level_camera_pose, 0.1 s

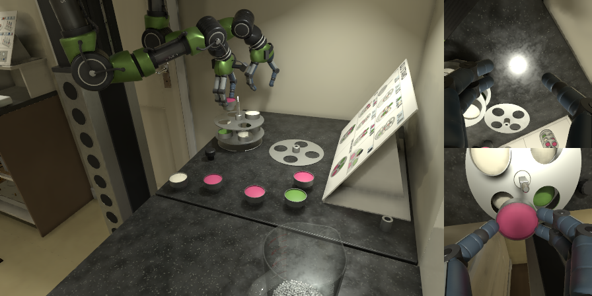R -8 340 978, 0 100 0, -47 0 -88, 45, tips 0 -32 145, 12 31 147, -12 28 147. L 130 341 1115, 0 100 0, 94 0 33, 59, tips 0 39 145, 12 -37 146, -12 -38 146. Base. Camera 1353, -4 48 88, 100 7 0
R498585494500600500453500412045t500500500i500500500m500500500 L533585529500600500594500533059t500500500i500500500m500500500 B500500500

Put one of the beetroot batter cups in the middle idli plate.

R501588499500600500453500412030t500513498i500489498m500490498 L533585529500600500595500533060
